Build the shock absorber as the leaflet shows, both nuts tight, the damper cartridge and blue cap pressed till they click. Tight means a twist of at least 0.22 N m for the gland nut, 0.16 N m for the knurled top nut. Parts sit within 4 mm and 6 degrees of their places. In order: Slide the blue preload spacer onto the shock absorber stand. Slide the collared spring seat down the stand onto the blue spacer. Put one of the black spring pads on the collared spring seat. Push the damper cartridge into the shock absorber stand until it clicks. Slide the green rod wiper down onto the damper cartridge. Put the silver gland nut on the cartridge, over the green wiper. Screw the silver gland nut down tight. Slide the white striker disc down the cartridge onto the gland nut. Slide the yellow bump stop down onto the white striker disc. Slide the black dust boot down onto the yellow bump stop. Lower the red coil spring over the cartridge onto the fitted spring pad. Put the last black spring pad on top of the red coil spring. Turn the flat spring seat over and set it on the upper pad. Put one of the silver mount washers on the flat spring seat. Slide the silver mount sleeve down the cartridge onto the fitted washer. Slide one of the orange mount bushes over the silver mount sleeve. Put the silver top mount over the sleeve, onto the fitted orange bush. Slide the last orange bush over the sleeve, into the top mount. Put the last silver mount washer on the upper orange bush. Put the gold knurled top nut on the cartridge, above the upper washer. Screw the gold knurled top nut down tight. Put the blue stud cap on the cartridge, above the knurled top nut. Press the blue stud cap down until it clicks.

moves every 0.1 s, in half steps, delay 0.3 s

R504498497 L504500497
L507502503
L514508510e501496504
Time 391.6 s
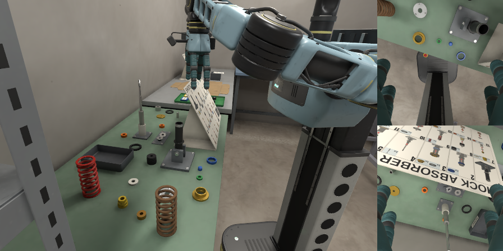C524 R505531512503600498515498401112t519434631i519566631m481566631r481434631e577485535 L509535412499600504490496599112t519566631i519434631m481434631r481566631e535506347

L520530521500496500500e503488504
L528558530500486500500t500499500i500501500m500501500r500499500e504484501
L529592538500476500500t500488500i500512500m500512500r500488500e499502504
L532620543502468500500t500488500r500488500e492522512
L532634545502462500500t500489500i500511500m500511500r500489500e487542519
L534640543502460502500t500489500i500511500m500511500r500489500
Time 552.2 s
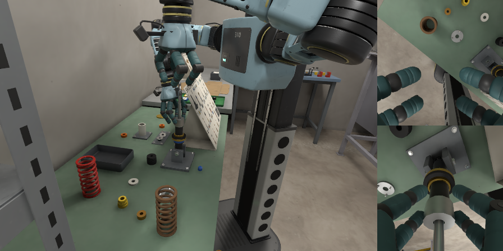C524 R490581448519597484566499575027t519478631i519522631m481523631r481474632e466500525 L496531370498600504453496588037t519526611i519474611m481474611r481526611e558497335

R506500506500538498500m500492496r500512495
Rm500493496r500510495
Rm500495497r500509496
Rm500496498r500507497
Rm500497498r500506498
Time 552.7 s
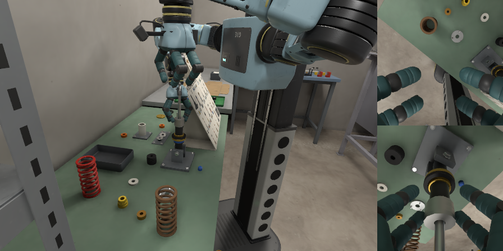C524 R493581448509597476595499530048t519467631i519532631m481525631r481474631e467499529 L496531370498600504453496588037t519526611i519474611m481474611r481526611e558497335

Rm500498499r500504499
R502498504m500499500r500503499
Rm500501500r500502500
Rm500502501r500501500
Rm500503501r500499500
Rm500505501r500498500
Rm500505501r500497501
Rm500504501r500496501
Rr500496501
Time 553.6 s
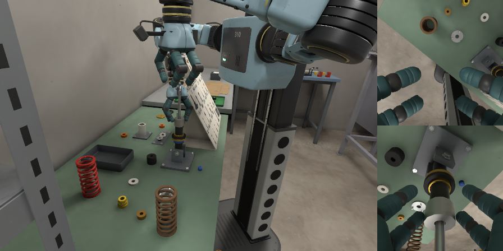C524 R493581449509597477596498529051t519466631i519533631m481529630r481472630e467498529 L496531370498600504453496588037t519526611i519474611m481474611r481526611e558497335

Rr500496501
Rm500501500
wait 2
R498500500500478500500
R494500498500452500500
R488500494500420500500
R484498490500396500500
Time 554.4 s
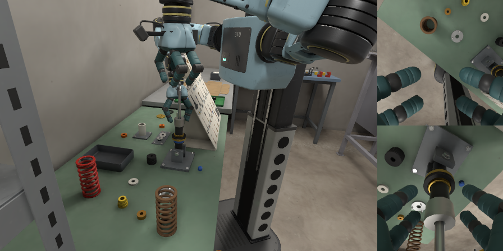C524 R493581449509597477596498529051t519466631i519533631m481533631r481467631e467498529 L496531370498600504453496588037t519526611i519474611m481474611r481526611e558497335

R484498484498378500500
R486498482498370500500
R490498478498368500500
R494498476498366500500
R500498476500366500500e496512414
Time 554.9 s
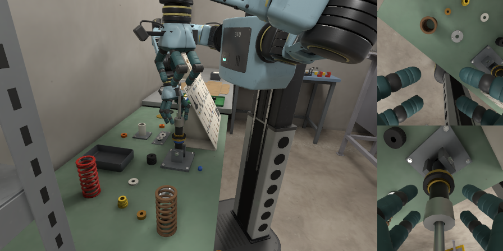C524 R489581448520597486562498578051t519466631i519533631m481534631r481466631e466501524 L496531370498600503453496588037t519526611i519474611m481474611r481526611e558497335

R504498476500366498500e500508414
R508498478500366500500e504508414
R512500480500368500500e508506418
R518500482500368500500e512502420 Le498504500
R520500484500368500500e516498424
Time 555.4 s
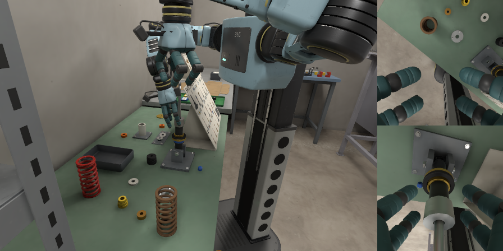C524 R486581443524597508476498597051t519466631i519533631m481534631r481466631e466503508 L496531370498600503453496588037t519526611i519474611m481474611r481526611e558497335

R522500488500366500500e516498434
R524498490500366500500e516494444
R526498494500366500500e516490450
R528498500500368500500e514484462
R526498506500368500500
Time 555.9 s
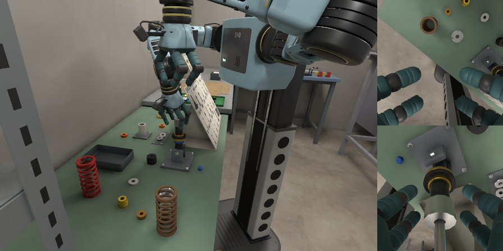C524 R488581438509597524409498541051t519466631i519533631m481534631r481466631e468503494 L496531370498600504453496588037t519526611i519474611m481474611r481526611e558497335

R524498510500368500500
R522500514500368500500
R520498518502368500500
R518498520502368500500
R516498522502368500500
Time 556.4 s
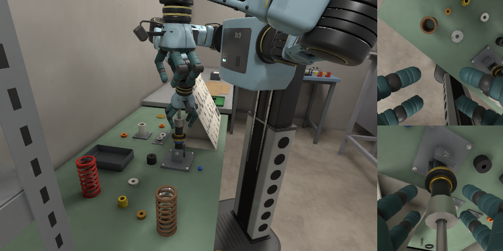C524 R494581436487597521411498454051t519466631i519533631m481534631r481466631e470500488 L496531370498600504453496588037t519526611i519474611m481474611r481526611e558497335

R512498526502368500500
R508500526502370500500
R504500524500380500500
R502500522500398500500t500506500i500494500m500494500r500506500
R500498516500432500500t500502500i500497500m500496500r500504500
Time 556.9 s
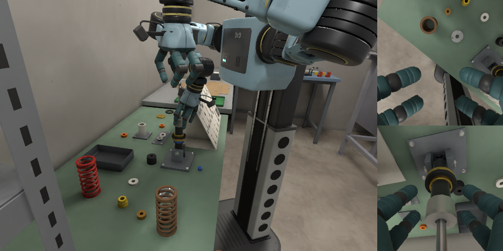C524 R498581439475597505473498404051t519466631i519533631m481534631r481466631e470495491 L496531370498600504453496588037t519526611i519474611m481474611r481526611e558497335

Rt500510498i500484497m500484497r500516497
Rt500505500i500495500m500495500r500506500
Rt500505500i500496500m500501500r500505500
R502498502500498500500t500503501i500499501r500499500
Rt500508498i500487497m500485496r500515496
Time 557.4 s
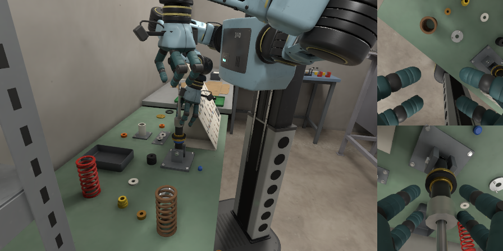C524 R499581442477597489535498406040t519471631i519528631m481528631r481473631e468491500 L496531370498600504453496588037t519526611i519474611m481474611r481526611e558497335

R502500502t500516494i500475490m500471490r500528489
Rt500518492i500472486m500467486r500533485
Rt500494502i500510503m500496500r500502500
Rt500488505m500496500r500502500
Ri500518507m500495500r500503500
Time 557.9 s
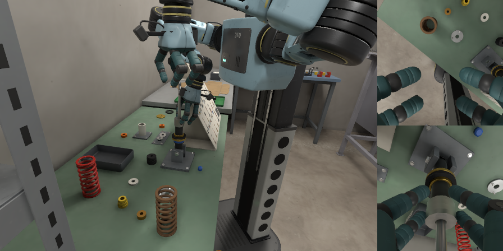C524 R499581442477597489537498407013t519484629i519513628m481526631r481476631e468491500 L496531370498600504453496588037t519526611i519474611m481474611r481526611e558497335

Rm500493500r500505500
Ri500503501m500492500r500506500
Rr500507499
Rm500491499
Rm500491498r500508498
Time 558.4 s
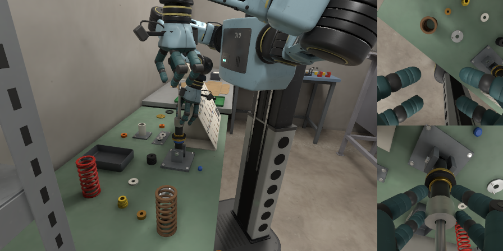C524 R499581442477597489537498407026t519479631i519521630m481526632r481474632e468491500 L496531370498600504453496588037t519526611i519474611m481474611r481526611e558497335

R500502502500504500500m500490497r500509498
R502502500500522500500
R502502494500548500500m500489497r500510498
R502502488500580500500m500488497r500511497
R500502482500606498500
R496502480500622500500m500487496r500511497
R494502480500630500500m500486496r500512497e508530458
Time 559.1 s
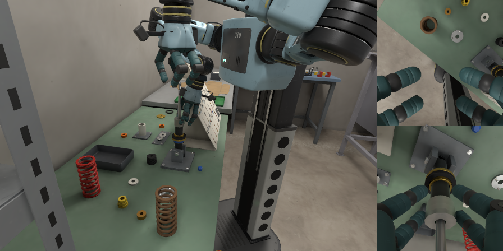C524 R499581441475597492523498403027t519478631i519522631m481526632r481475632e469492498 L496531370498600504453496588037t519526611i519474611m481474611r481526611e558497335

R490502482500634500500e508526466
R486500484500634500500m500485496r500513496e504528478
R482502486500636500500m500484496r500514496e500530490
R480502490500636502500e498528498
R478502494500636502500m500483495r500515496e494522512
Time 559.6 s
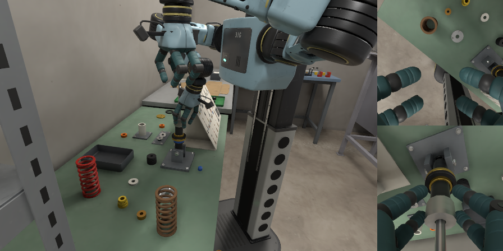C524 R497581437478597513444499417027t519478631i519522631m481525632r481475632e470497490 L496531370498600504453496588037t519526611i519474611m481474611r481526611e558497335

R478502498498634502500
R478500504498634500500m500482495r500516495
R478500508498634500500
R480500514500636500500m500481495r500517495
R480500518500636500500
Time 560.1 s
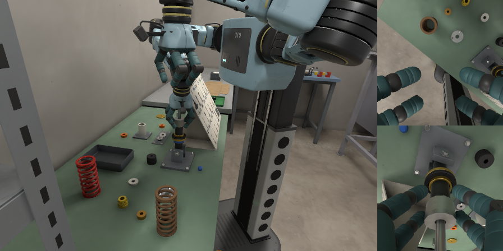C524 R491581436497597525400498493027t519478631i519522631m481525632r481475632e470502489 L496531370498600504453496588037t519526611i519474611m481474611r481526611e558497335

R484500522500636500500m500480494r500518495
R486500524500636500500
R490500528500634500500m500479493e490494580
R494500528500634498500r500520494
R498500528500634498500m500479493
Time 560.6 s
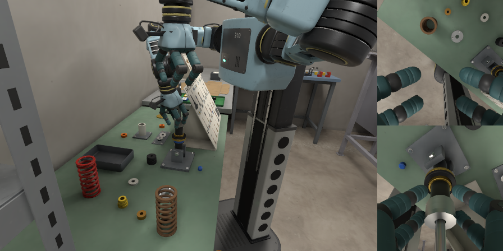C524 R487581440519597516440499580027t519478631i519522631m481525632r481475632e466505503 L496531370498600504453496588037t519526611i519474611m481474611r481526611e558497335

R504500528500636498500m500479493
R508500528500636498500m500478493r500522493
R510500528500634498500
R514498524500634498500r500523492e512478558
R518498522500630498500m500477492r500524492e510476548
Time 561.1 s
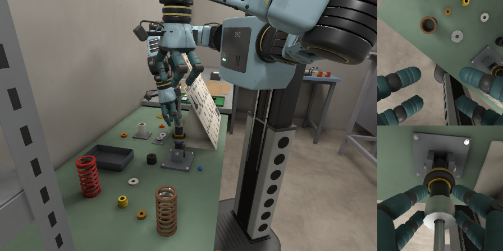C524 R488581446524597494527499596027t519478631i519522631m481524631r481474632e466502520 L496531370498600504453496588037t519526611i519474611m481474611r481526611e558497335

R518498518500620498500
R518500514500602498500t500493500i500507500m500483494r500519493
R512500510500568498500t500488500i500512500m500490495r500513494
Rm500491496r500511495
R504498506500516500500m500493496r500510495
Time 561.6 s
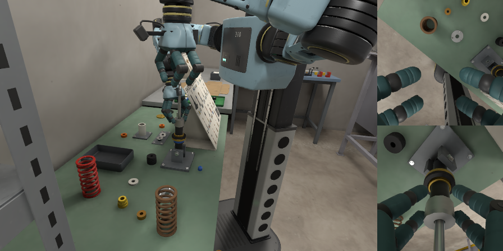C524 R492581448512597478590499544030t519477631i519523631m481524631r481474632e467499529 L496531370498600504453496588037t519526611i519474611m481474611r481526611e558497335

Rm500494497r500508496
Rm500495498r500507497
Rm500497498r500506498
Rm500498499r500505499
Rm500500499r500503499
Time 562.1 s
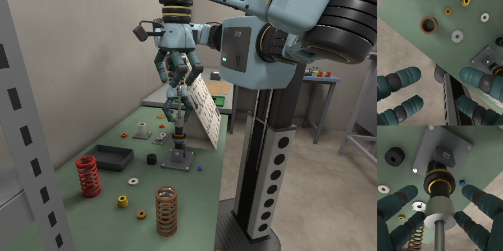C524 R493582448508597476596499528050t519467631i519533631m481525630r481474629e467499529 L496531370498600504453496588037t519526611i519474611m481474611r481526611e558497334

Rm500501500r500502500
Rm500502501r500501500
Rm500503501r500500501
Rm500505501r500499500
Rm500505501r500498501
Rm500504501r500497501
Rm500503501r500496501
Rr500496500
Rr500497500
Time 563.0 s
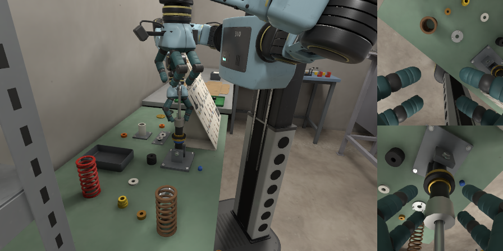C524 R493581449508597476596499528051t519467631i519533631m481532631r481470631e467499530 L496531370498600504453496588037t519526611i519474611m481474611r481526611e558497335

hold
hold
R496500500500478500500
R492500498500454500500
R488500492500424500500
R486500488500400500500
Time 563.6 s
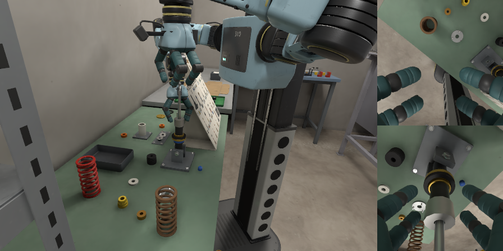C524 R493581449508597476596499528051t519467631i519533631m481533631r481467631e467499530 L496531370498600504453496588037t519526611i519474611m481474611r481526611e558497335

R484500486500386500500
R486498484500378500500
R490498482498374500500
R494498480498374498500
R498498478498374498500
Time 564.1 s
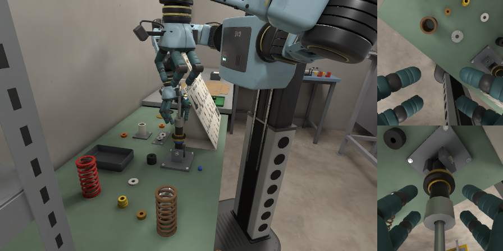C524 R490582448518597484571498570051t519467631i519533631m481533631r481467631e467500526 L496531370498600503453496588037t519526611i519474611m481474611r481526611e558497335

R502498478500374500500e498512418
R506498478500372500500e504504414
R510498478500374500500e506502414 Le500502500
R512500480500374500500e510504420
R516498482498374500500e512502428
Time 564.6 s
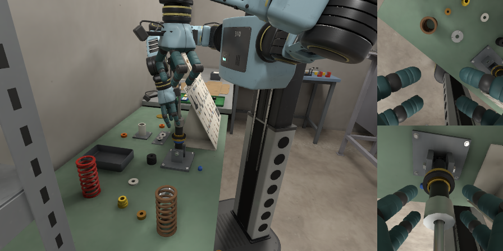C524 R486582444525597503494498600051t519467631i519533631m481533631r481467631e465503513 L496531370498600503453496588037t519526611i519474611m481474611r481526611e558496335

R520500488498374500500e514498434
R522498490500374500500
R524498494500374500500
R526498496500374500500
R526500500500374500500
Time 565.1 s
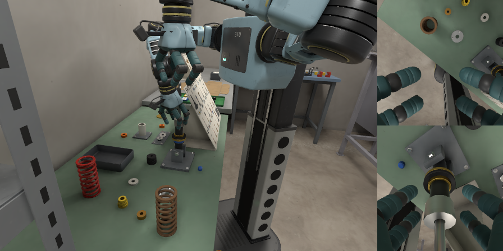C524 R488582438512597522415498553051t519467631i519533631m481533631r481467631e468503496 L496531370498600503453496588037t519526611i519474611m481474611r481526611e558497335

R526500506500374500500
R524498510500374500500
R522498512500374500500
R520500516500374500500
R516500518500376500500
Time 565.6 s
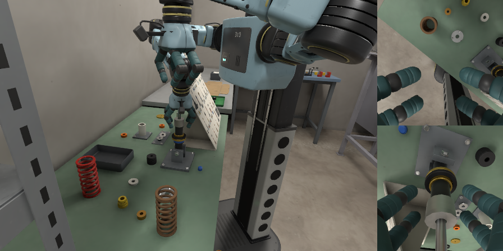C524 R492582436493597524402498479051t519467631i519533631m481533631r481467631e470502489 L496531370498600504453496588037t519526611i519474611m481474611r481526611e558497335

R514500522502376500500
R510498524502378500500
R508498524502388500500
R506498520500404500500t500505500i500495500m500495500r500505500
R504500516500436500500
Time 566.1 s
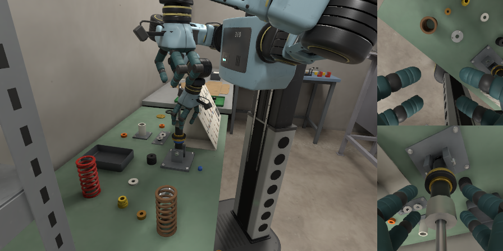C524 R497582437477597510452498412051t519467631i519533631m481533631r481467631e470498490 L496531370498600504453496588037t519526611i519474611m481474611r481526611e558497335

R502498510500464500500t500505500i500495500m500495500r500505500
R502500506t500505500i500495500m500494500r500505500
Rt500505500i500495500m500494500r500505500
Rt500504500i500495500m500500499r500505500
Rt500505500i500495500m500501499r500501500
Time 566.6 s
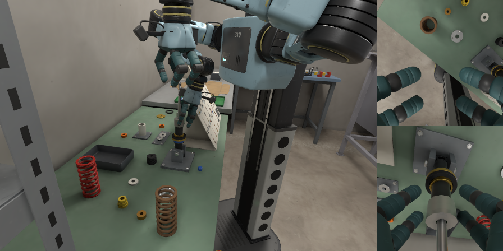C524 R499581441475597496509498400042t519471631i519529631m481529631r481471631e469493496 L496531370498600504453496588037t519526611i519474611m481474611r481526611e558497335

Rt500504500i500495500r500499500
Rt500504500i500495500r500499500
Rt500504500i500495500
Rt500504500i500495500
Rt500504500i500496500
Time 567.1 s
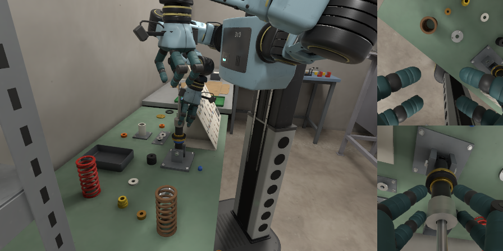C524 R499582441475597496512499401027t519479631i519522631m481529631r481474631e469493496 L496531370498600504453496588037t519526611i519474611m481474611r481526611e558497335

Rt500504500i500495500
Rt500504500i500496500
Rt500504500i500496500
Rt500504500i500496500
Rt500504500i500496500
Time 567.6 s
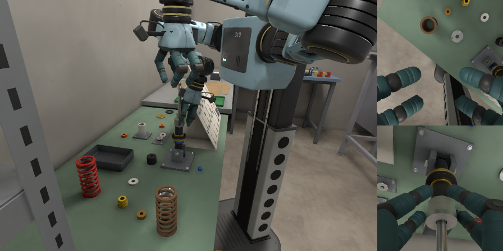C524 R499582441475597496512499401015t519485631i519515631m481529631r481473631e469493496 L496531370498600504453496588037t519526611i519474611m481474611r481526611e558497335

Rt500504500i500496500
Rt500504500i500495500
Rt500504500i500495500
Rt500501500i500499500r500502500
Rt500506497i500491495m500489498r500512497
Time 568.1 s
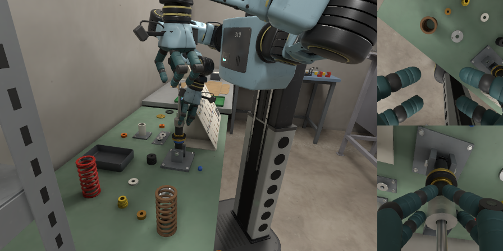C524 R499582441475597496511499401003t519491631i519510631m481529631r481473631e469493496 L496531370498600504453496588037t519526611i519474611m481474611r481526611e558497335

Rt500514493i500479488m500476493r500525492
Rt500521488i500469479m500465486r500535484
Rt500521487i500469478m500463484r500536482
hold
hold
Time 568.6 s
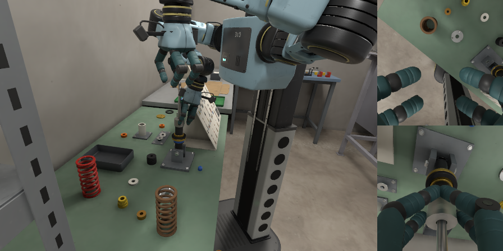C524 R499582441475597496512499401000t519495630i519505630m481527631r481476631e469493496 L496531370498600504453496588037t519526611i519474611m481474611r481526611e558497335

hold
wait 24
R502498498500522500500
R500498492500548500500e506506476
R498498486500580500500
R496498482500606500500
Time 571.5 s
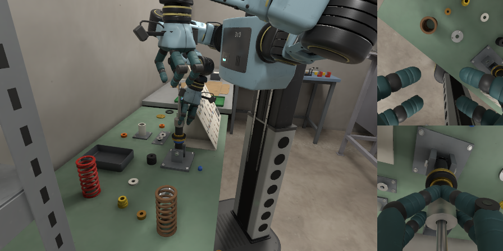C524 R499582441475597496511499401000t519496630i519505630m481526631r481477631e469493496 L496531370498600504453496588037t519526611i519474611m481474611r481526611e558497335

R492498480500622502500
R488498480500630502500
R484498482500632502500
R482498486498632502500
R478498490498632502500
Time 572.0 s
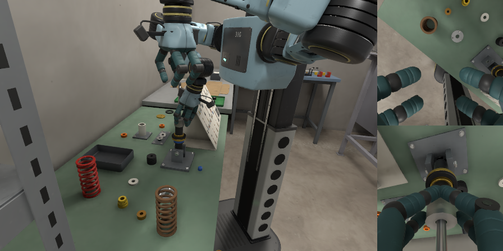C524 R497582437478597513445499417000t519496630i519505630m481526631r481476631e470498489 L497531370498600504453496588037t519526611i519474611m481474611r481526611e558496335

R476498496500632502500
R476500500500632500500
R476500504500632500500
R476500510500632500500
R478500514500634502500e484506554 Le500500500
